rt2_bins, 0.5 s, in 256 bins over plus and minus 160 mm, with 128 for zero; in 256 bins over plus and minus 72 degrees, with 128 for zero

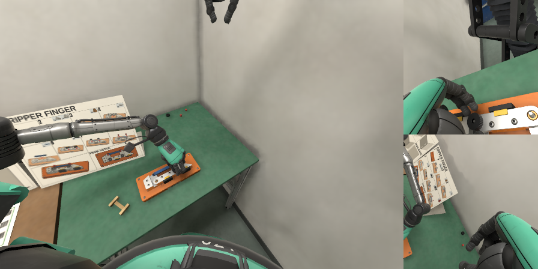R 498 42 532, 0 0 -100, 26 97 0, 8, tips 15 31 125, 15 63 125, 6 43 74, -10 40 66, -21 39 59. L 354 179 56, 0 0 -100, 44 90 0, 30, tips 15 -24 125, 24 -69 125, 6 -69 125, -10 -40 66, -21 -39 59. Base. Camera 93 14 568, 68 12 -73, 17 -99 0

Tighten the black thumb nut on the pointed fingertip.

0 128 128 128 128 128 128 236 128 128 128 128 128 128 128 128 128 128 128 128 128 128 128 128 128 126 128 128 128 207 128 123 128 128 133 128 128 132 128 128 128 128 128 128 128 128 128 128
